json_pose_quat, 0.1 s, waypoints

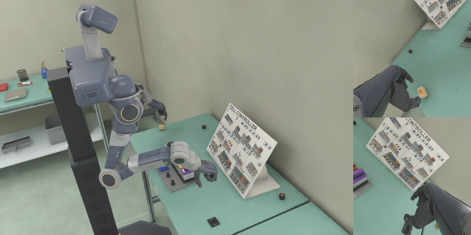R 329 -318 144, 0 0 -100, 100 9 0, 26, tips 15 19 124, 15 75 126, 6 43 74, -10 40 66, -21 39 60. L 376 405 80, 0 0 -100, -93 36 0, 27, tips 15 -18 124, 15 -76 125, 6 -44 74, -10 -40 66, -21 -39 59. Base. Camera -68 -1171 986, 29 82 -49, 92 -38 -9
{"right": {"position": [0.329, -0.318, 0.144], "rotation": [0.002, -0.675, -0.738, 0.000], "gripper": 0.026, "thumb": [0.015, 0.019, 0.124], "index": [0.015, 0.075, 0.126], "middle": [0.006, 0.043, 0.074], "ring": [-0.010, 0.040, 0.066], "little": [-0.021, 0.039, 0.060]}, "left": {"position": [0.376, 0.405, 0.080], "rotation": [0.001, -0.566, 0.824, -0.001], "gripper": 0.027, "thumb": [0.015, -0.018, 0.124], "index": [0.015, -0.076, 0.125], "middle": [0.006, -0.044, 0.074], "ring": [-0.010, -0.040, 0.066], "little": [-0.021, -0.039, 0.059]}, "base": [0.000, 0.000, 0.000]}

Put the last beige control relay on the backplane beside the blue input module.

{"right": {"position": [0.329, -0.319, 0.143], "gripper": 0.025, "thumb": [0.015, 0.020, 0.124], "ring": [-0.010, 0.041, 0.066]}, "left": {"position": [0.375, 0.404, 0.066], "rotation": [0.003, -0.570, 0.822, -0.001], "ring": [-0.010, -0.040, 0.067]}, "base": [0.001, 0.000, 0.000]}
